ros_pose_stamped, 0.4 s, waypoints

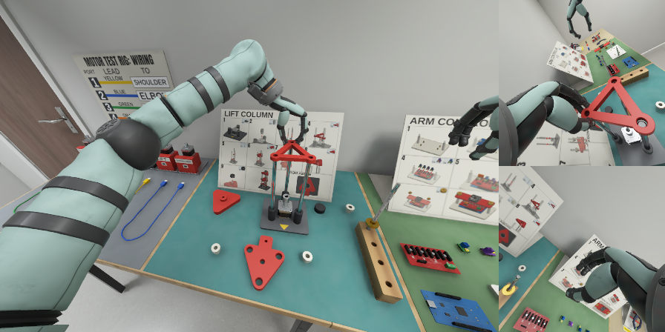R 530 -300 294, 0 0 -100, 99 -13 0, 35, tips 13 15 105, 20 63 105, 6 63 105. L 588 6 252, -19 -7 -98, -31 95 -1, 17, tips 13 -23 105, 21 -52 106, 5 -53 105. Base. Camera 191 19 464, 77 20 -60, 22 -97 -5
right_pose: {position: {x: 0.5301, y: -0.2999, z: 0.2939}, orientation: {x: -0.752, y: -0.659, z: 0.000, w: 0.003}}
right_gripper: {position: 0.0351}
right_thumb: {thumb_x: 0.0127, thumb_y: 0.0153, thumb_z: 0.1046}
right_index: {index_x: 0.0201, index_y: 0.0633, index_z: 0.1050}
right_middle: {middle_x: 0.0056, middle_y: 0.0628, middle_z: 0.1054}
left_pose: {position: {x: 0.5878, y: 0.0056, z: 0.2516}, orientation: {x: 0.154, y: -0.983, z: 0.020, w: 0.101}}
left_gripper: {position: 0.0169}
left_thumb: {thumb_x: 0.0127, thumb_y: -0.0231, thumb_z: 0.1045}
left_index: {index_x: 0.0206, index_y: -0.0523, index_z: 0.1061}
left_middle: {middle_x: 0.0051, middle_y: -0.0528, middle_z: 0.1053}
base: {forward: 0.0000, left: 0.0000, turn_left: 0.000}

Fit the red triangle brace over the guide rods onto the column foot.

right_gripper: {position: 0.0348}
right_thumb: {thumb_x: 0.0129, thumb_y: 0.0149, thumb_z: 0.1046}
right_index: {index_x: 0.0200, index_y: 0.0629, index_z: 0.1050}
right_middle: {middle_x: 0.0056, middle_y: 0.0632, middle_z: 0.1051}
left_pose: {position: {x: 0.5880, y: 0.0054, z: 0.2416}, orientation: {x: 0.154, y: -0.983, z: 0.020, w: 0.101}}
left_gripper: {position: 0.0015}
left_thumb: {thumb_x: 0.0146, thumb_y: -0.0332, thumb_z: 0.1025}
left_index: {index_x: 0.0189, index_y: -0.0439, index_z: 0.1036}
left_middle: {middle_x: 0.0050, middle_y: -0.0506, middle_z: 0.1047}
base: {forward: -0.0001, left: 0.0000, turn_left: 0.000}
